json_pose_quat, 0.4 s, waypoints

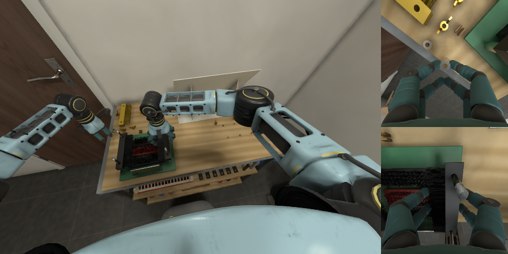R 446 54 89, -1 2 -100, 0 -100 -2, 51, tips 18 -34 131, 19 33 131, -19 33 131, -19 -34 131. L 535 337 66, 0 0 -100, -77 -64 0, 11, tips 19 15 131, 19 -13 131, -19 -6 128, -19 6 128. Base. Head -11 54. Camera 126 -13 608, 57 -12 -81, -20 -98 0
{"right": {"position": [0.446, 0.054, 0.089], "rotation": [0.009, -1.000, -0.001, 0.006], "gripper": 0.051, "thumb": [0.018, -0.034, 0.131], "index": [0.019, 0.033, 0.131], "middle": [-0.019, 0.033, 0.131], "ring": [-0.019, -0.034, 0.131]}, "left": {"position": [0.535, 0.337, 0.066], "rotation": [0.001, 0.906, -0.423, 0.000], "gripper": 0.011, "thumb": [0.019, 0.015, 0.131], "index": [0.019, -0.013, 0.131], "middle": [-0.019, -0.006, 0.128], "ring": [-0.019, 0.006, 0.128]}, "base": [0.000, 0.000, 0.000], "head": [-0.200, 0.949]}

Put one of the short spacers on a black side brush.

{"right": {"gripper": 0.063, "thumb": [0.018, -0.042, 0.131], "index": [0.019, 0.041, 0.130], "middle": [-0.019, 0.041, 0.131], "ring": [-0.019, -0.042, 0.131]}, "left": {"position": [0.456, 0.306, 0.122], "rotation": [0.001, 0.860, -0.510, 0.001], "gripper": 0.000, "thumb": [0.019, 0.007, 0.129], "index": [0.019, 0.002, 0.125], "middle": [-0.019, 0.000, 0.125], "ring": [-0.019, 0.001, 0.126]}, "head": [-0.190, 0.949]}
